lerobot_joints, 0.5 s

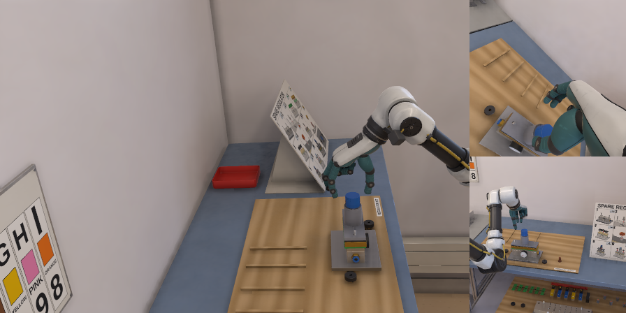R joints 29 20 107 13 -97 7, 531 -350 203, 0 -7 -100, 100 -10 0, 60, tips 15 9 125, 24 84 125, 6 85 125, -10 40 66, -22 39 60. Torso joints 355. Base. Camera 737 746 776, 4 -92 -39, -99 0 -12
{"j1.pos": 29.1, "j2.pos": 20.2, "j3.pos": 107.3, "j4.pos": 13.2, "j5.pos": -97.2, "j6.pos": 7.1, "grip.pos": 63, "thumb_x.pos": 15.1, "thumb_y.pos": 9.1, "thumb_z.pos": 124.6, "index_x.pos": 24.1, "index_y.pos": 83.9, "index_z.pos": 125.4, "middle_x.pos": 6.3, "middle_y.pos": 84.5, "middle_z.pos": 125.2, "ring_x.pos": -9.9, "ring_y.pos": 40.0, "ring_z.pos": 65.8, "little_x.pos": -21.6, "little_y.pos": 39.1, "little_z.pos": 59.6, "t1.pos": 355.0, "forward.pos": 0.0, "left.pos": 0.0, "turn_left.pos": 0.0}

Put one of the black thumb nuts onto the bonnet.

{"j1.pos": 26.7, "j2.pos": -1.7, "j3.pos": 100.2, "j4.pos": -14.4, "j5.pos": -85.5, "j6.pos": -15.1, "grip.pos": 63, "thumb_x.pos": 15.2, "thumb_y.pos": 9.2, "thumb_z.pos": 124.6, "index_x.pos": 24.1, "index_y.pos": 84.1, "index_z.pos": 125.4, "middle_x.pos": 6.3, "middle_y.pos": 84.8, "middle_z.pos": 125.2, "ring_x.pos": -9.9, "ring_y.pos": 40.0, "ring_z.pos": 66.0, "little_x.pos": -21.4, "little_y.pos": 39.1, "little_z.pos": 59.7, "t1.pos": 355.0, "forward.pos": 0.0, "left.pos": 0.2, "turn_left.pos": 0.0}
